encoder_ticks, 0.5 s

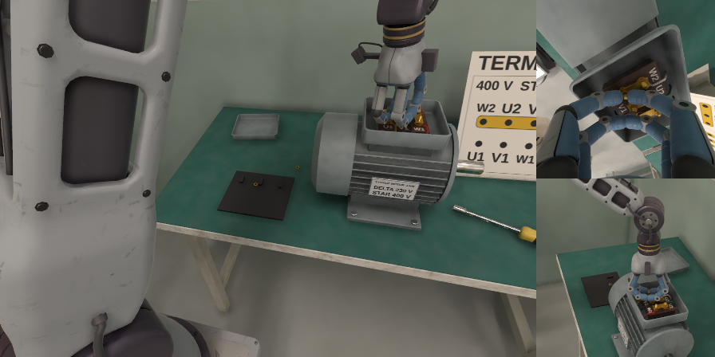R joints 30 23 96 -10 55 3, 798 -316 227, 3 -18 -98, 89 -44 11, 4, tips 18 -10 131, 18 10 131, -18 5 129, -18 -6 129. Torso joints 305. Base. Camera 275 -214 535, 70 23 -68, 25 -96 -7
2385,2308,3141,1936,2673,2078,4,18,-10,131,18,10,131,-18,5,129,-18,-6,129,305,0,0,2048

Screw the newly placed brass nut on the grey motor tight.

2370,2301,3156,1896,2672,2344,0,18,2,123,18,-10,117,-18,-10,119,-18,9,119,305,0,0,2048
